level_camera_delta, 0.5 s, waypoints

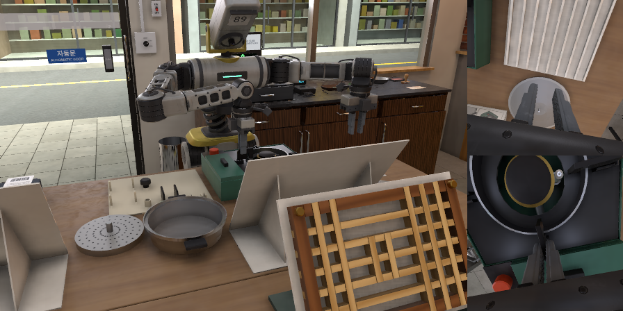R 26 452 1217, 0 100 0, 31 0 -95, 5. L 410 390 1236, 0 100 1, 95 0 30, 24. Base. Camera 564, 0 36 93, 100 1 0

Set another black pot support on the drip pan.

R499507500500499500499 L500500500500501500500 B500500500
